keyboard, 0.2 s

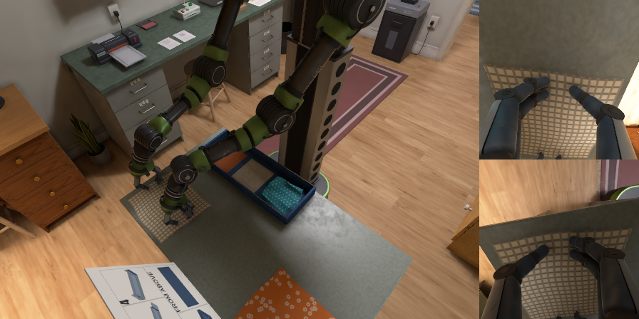R -416 927 667, 2 100 3, 77 -3 64, 30, tips 0 -24 145, 12 23 146, -12 23 146. L -276 927 508, 0 100 0, -74 0 -68, 29, tips 0 24 146, 12 -23 146, -12 -23 146. Base. Camera 950, -5 77 64, 100 7 0

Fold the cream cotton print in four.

R> f1 w1 L> a1 w1 x1
